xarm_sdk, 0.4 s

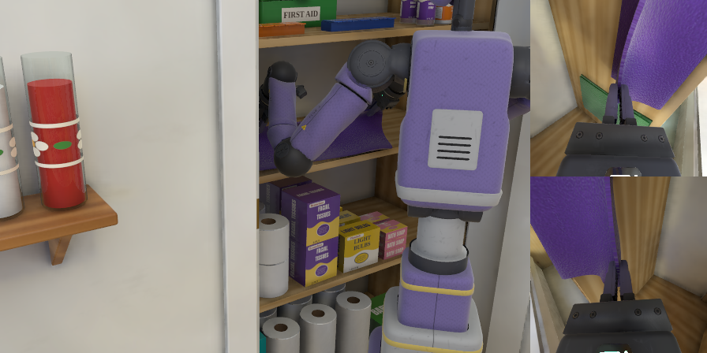R 429 176 983, 50 50 -71, 51 50 70, 3. L 226 441 974, 41 41 -82, -58 -58 -58, 3. Camera -1143 120 1357, 92 20 -34, 22 -98 0
right.set_servo_cartesian([428.5, 176.1, 982.9, 135.4, -0.5, 134.7])
right.set_gripper_position(43)
left.set_servo_cartesian([225.9, 440.7, 974.4, -144.8, -0.1, -45.1])
left.set_gripper_position(43)

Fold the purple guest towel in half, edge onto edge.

right.set_servo_cartesian([452.3, 191.0, 947.1, 134.4, -4.0, 131.3])
right.set_gripper_position(0)
left.set_servo_cartesian([247.2, 451.9, 942.9, -149.1, 1.6, -48.0])
left.set_gripper_position(0)
